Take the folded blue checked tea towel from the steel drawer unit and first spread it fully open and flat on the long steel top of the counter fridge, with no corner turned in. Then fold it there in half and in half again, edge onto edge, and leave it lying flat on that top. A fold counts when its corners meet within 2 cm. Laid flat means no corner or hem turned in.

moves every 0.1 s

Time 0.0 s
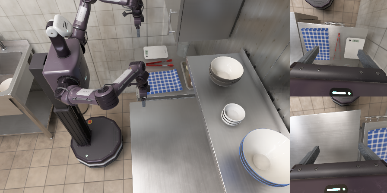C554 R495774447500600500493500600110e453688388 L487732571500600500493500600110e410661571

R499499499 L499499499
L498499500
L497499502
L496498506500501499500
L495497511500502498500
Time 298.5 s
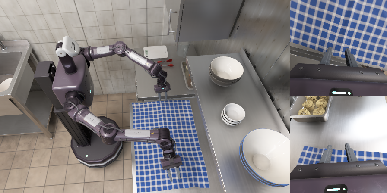C554 R539798323520568429403506478036e450743371 L532811470509595471402502478036e456733525

R497494500502507503500 L495500503501507501500
R497494500501506503500 L495500502501506501500
R502491500500505501500e520504537 L496500502501506501500
R502491501501505501500e515504530 L497501503501507501500
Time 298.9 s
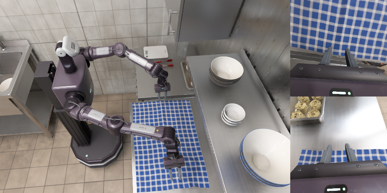C554 R541795323511570429401503488036e458744384 L531811471504596472401501489036e456733522

R491501501502506504500e509503521 L496500502501505501500
R488505501 L496499501500502500500
R493501501500501500500
hold
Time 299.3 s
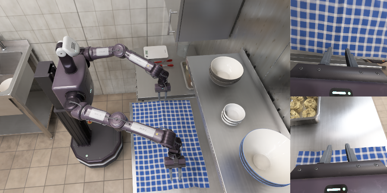C554 R539796322505572430400500493036e460744389 L531811471502596472400501494036e456733521

hold
hold
hold
R496499503 L498501502
hold
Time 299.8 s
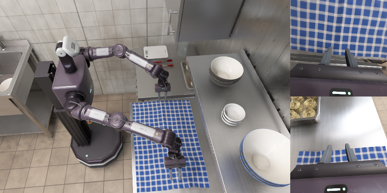C554 R539796323505572430400500493036e460744389 L531811471503596472400501494036e456733521

R496499503 L497501502
hold
hold
R497518502500499500500e498514493 L498509503
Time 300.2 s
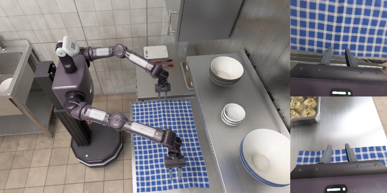C554 R539797323505572430400500493036e460744389 L531811471502596472400501494036e456733521

R499538503500498500500e494528484 L498519504
R500545502e494532488 L499523504500500501500
R501543502e497529498 L499522504
R500539502e499525506 L498520504
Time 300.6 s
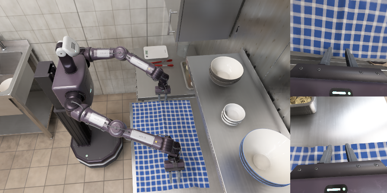C554 R540813323506572431400500492036e458756383 L531820472501596472400500494036e457739520

R500533504500501499500e502521510 L498518504
R499523503e501516509 L498515503
R496515502e501510506 L497512502
R496506501500500500500e501506505 L497507501
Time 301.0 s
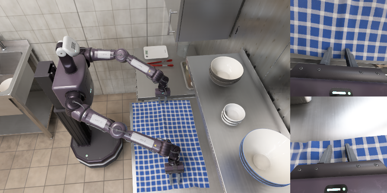C554 R542827324505572430400500493036e458763385 L531828473502596472400500494036e457743520

hold
hold
hold
hold
R496501502500500500493 L497502501501500500493
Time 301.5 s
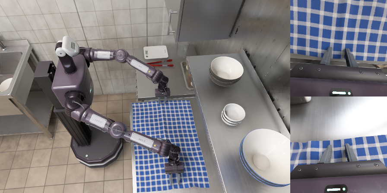C554 R541827324505572430400500493036e458764386 L531828473502596472400500494036e457744519

hold
hold
R496501501500500500504
hold
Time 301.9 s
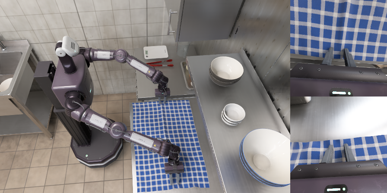C554 R541827324505571430400500494029e457764385 L531828473502596473400500494029e457744519

hold
R497502501501500500495 L497502501500500501495
hold
R497501501500499500494
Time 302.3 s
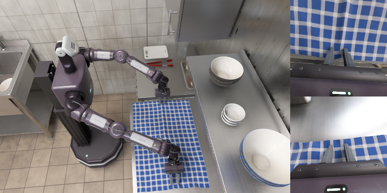C554 R541827324505571430400500494030e458764386 L531828473501596473400500494024e457744518

hold
R496502501501500500500
hold
R497501501500500500493 L498502501500500500493
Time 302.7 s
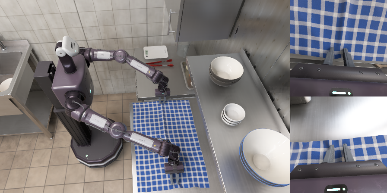C554 R541827324505571430400500493024e457764385 L531828473501596473400500494024e457744518

hold
hold
L497502501500500500504
hold
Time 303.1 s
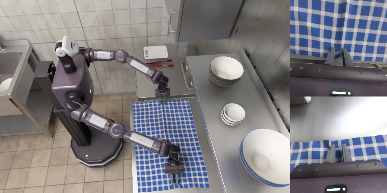C554 R541827324505571430400500493018e457764385 L531828473502596473400500494018e457744519

hold
R497501502501500500494 L498502501500500500494
hold
hold
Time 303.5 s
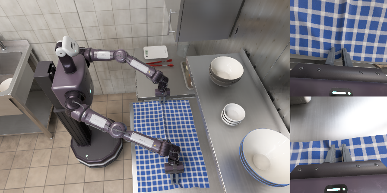C554 R541827324505571430400500494018e458764386 L531828473502596473400500494016e457744519

hold
hold
hold
R497501501500499500494 L497502501500499500494
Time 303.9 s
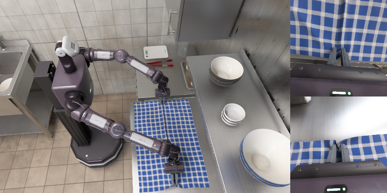C554 R541827324505571430400500494013e458764386 L531828473502596473400500494012e457744519

R497501501500499500494 L497502501500499500494
R496502500501500500495 L498502502
L498502502500500500495
hold
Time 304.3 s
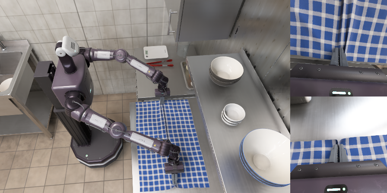C554 R541827324505572430400501493004e457764385 L531828473502596472400500493001e457744519

hold
R496501501500500501500
hold
hold
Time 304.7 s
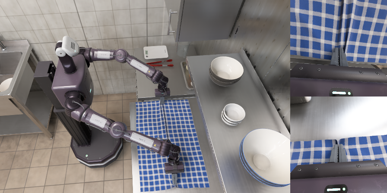C554 R541827324505571430400500493002e458764386 L531828473502596472400500493001e457744519

hold
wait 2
R497491500500499496500 L498492504501500498500
R497481500501499493500 L497482505502500495500
R494473500502500491500 L496474505501500492500
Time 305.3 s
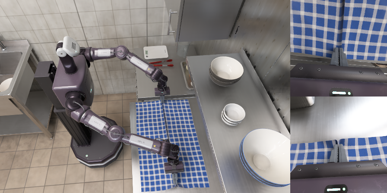C554 R542823324510572431401507492002e455764380 L531823473507596474400505493001e457740524

R493469501501501490500 L495471506501500490500
R494468501501501490500 L496468507501500489500
R495470500501501490500 L497470506501500489500
R497481499500501493500 L499482504500500493500
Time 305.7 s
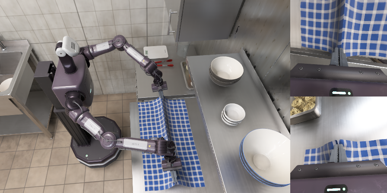C554 R540810324521571432403522493002e447763369 L530811475522594474403521494001e455730537

R497493499
L500500503
hold
hold
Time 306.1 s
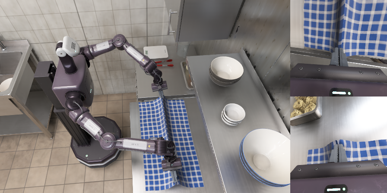C554 R541810324521570432403522493002e446763368 L530810475523594473403522494001e455729539

hold
hold
hold
hold
R498480499500500498500 L499481503501499498500
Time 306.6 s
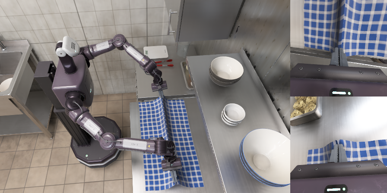C554 R540810324521570432403522493002e446763368 L530810475523594473403522494001e455729539

R498461499500499495500 L498463503502499496500
R496454499500500492500 L497456503502500492500
R496456499500502488500 L497458503503500488500
R497457499500502484500 L499459503503499485500
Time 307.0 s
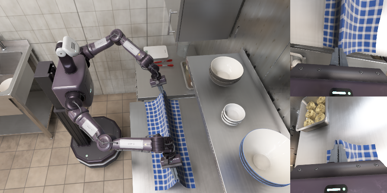C554 R541792324529568433406534494002e443759364 L530793475534591475406534494001e450719543

R498459498500501481500 L501461503503499482500
R498462498500501481500 L503463502502500482500
R498465497500502483500 L505466501501501483500
R499471496501502485500 L512472500499502485500
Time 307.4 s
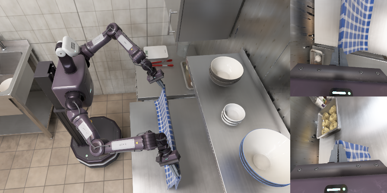C554 R540778323544560433417556495002e435758357 L531779474554581477416555495001e445712549

R500476495501503488500 L520477498498502488500
R500483494500505491500 L527484495497503491500
R501489492500506493500 L533490492497505493500
R501493491500507494500 L537494491498506493500
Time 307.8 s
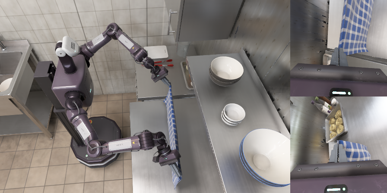C554 R541769321549553431427568500002e433757355 L541770472565570471426567496001e446714548

R501495491500507495500 L539496491498506493500
R501495492499507495500 L540497491498506492500
R500495492499508496500 L540497490499507490500
R500496492499508496500 L541497490500508488500
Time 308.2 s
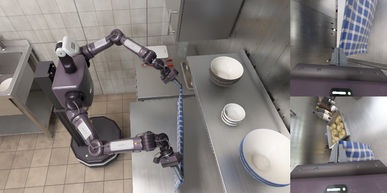C554 R543768316545549425433574509002e435757356 L561768466570560461435576502001e452721539

R500497492499508495500 L541497490501507488500
R501497492499507495500 L539497491502507487500
R500497492498507496500 L536497492503507486500
R499497496 L523497496502504490500
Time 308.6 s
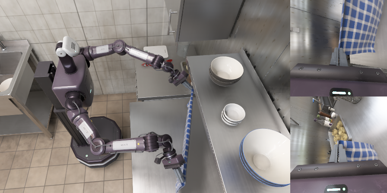C554 R544767313539545420440578515002e437757358 L579768460574548454451586511001e456732524

R498497499499502499500
R496497500
hold
hold
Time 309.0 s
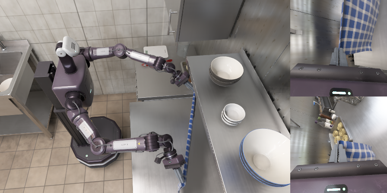C554 R544766312538544419440579515002e437756358 L581767459575546453454588512001e456734522

hold
hold
hold
hold
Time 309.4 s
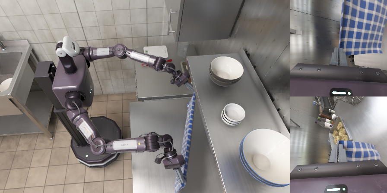C554 R544767312538544419440579515002e437756358 L581768459575546453454588512001e456734521

hold
hold
hold
hold
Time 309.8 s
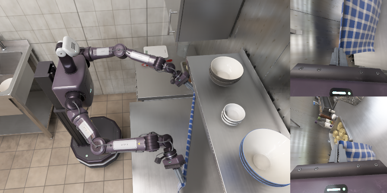C554 R544767312538544419440579515002e437756358 L581767459575546453454588512001e456734522

hold
hold
hold
hold
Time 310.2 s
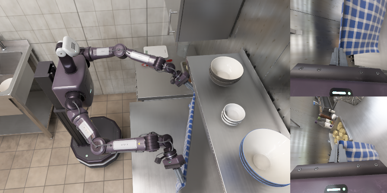C554 R544767312538544419440579515002e437756358 L581767459575546453454588512001e456734522

hold
hold
hold
hold
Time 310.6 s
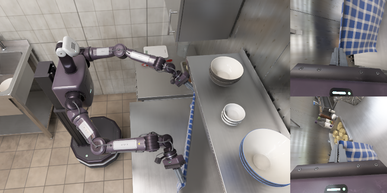C554 R544767312538544419440579515002e437756358 L581767459575546453454588512001e456734522

hold
hold
hold
hold
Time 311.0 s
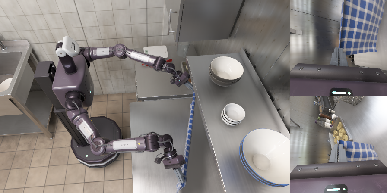C554 R544767312538544419440579515002e437756358 L581767459575546453454588512001e456734522

hold
hold
hold
hold
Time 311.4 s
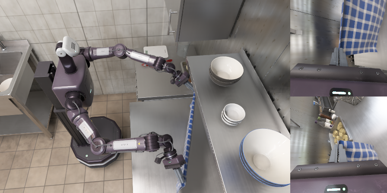C554 R544767312538544419440579515002e437756358 L581767459575546453454588512001e456734522

hold
hold
hold
hold
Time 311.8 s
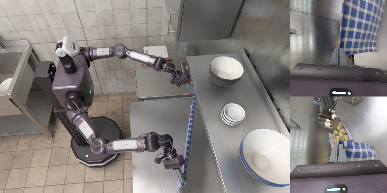C554 R544767312538544419440579515002e437756358 L581767459575546453454588512001e456734522

hold
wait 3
R488508503499499499500 L489508507501499502500
R479517505 L480517510502499504500
R475520506499499499500 L476518511502500505500e498490520
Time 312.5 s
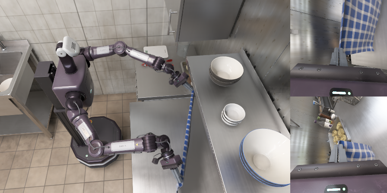C554 R540771313540543419441580513002e432759355 L577771460574549453451586513001e456732528

R476518506 L477517511501500505500
R477517506499499500500 L479516510501499505500
R479515505499498499500 L480515509502499505500
R479513504499498499500 L481512509502499505500
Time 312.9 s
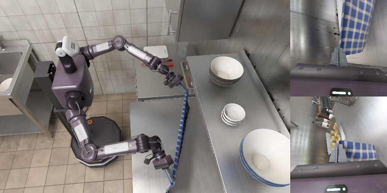C554 R532778316542542419442581511002e423761350 L569778463570554454445583514001e455728536

R479511504499498500500 L481512509502499505500
R479510505 L481511508502500504500
R479511505500501501500 L482511509502500504500
R479512505501503501500 L481513509502499505500
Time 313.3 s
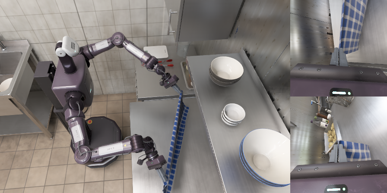C554 R523784318544541420442581509002e416760347 L560784465566560455439578516001e453725541

R478514505502503502500 L480515509501499505500
R477516505502503503500 L479517509502499505500
R476518505502503504500 L478519509502499506500
R474521505502501504500 L477522509502500507500
